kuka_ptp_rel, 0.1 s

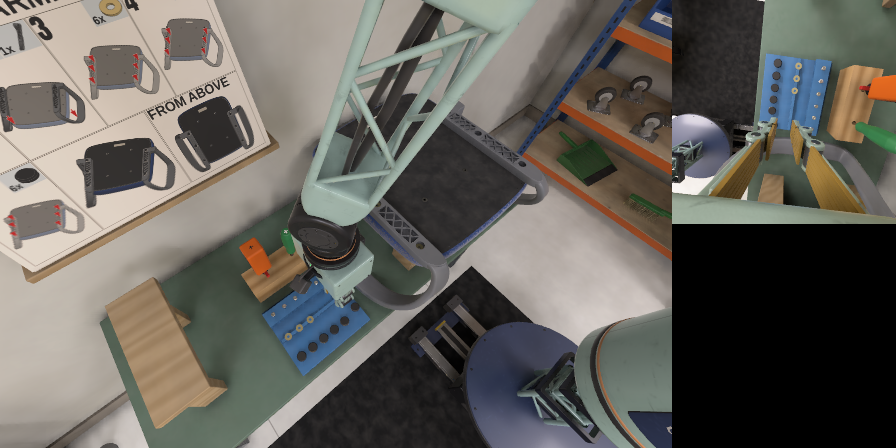R joints 57 51 113 -2 17 126, 410 -583 164, -2 1 -100, -1 -100 -1, 28. Torso joints 155. Base. Camera 544 -409 841, -31 -39 -87, -78 63 -1

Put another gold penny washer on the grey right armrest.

PTP_REL {A1 -0.85, A2 1.75, A3 -1.99, A4 -0.01, A5 0.24, A6 0.86}
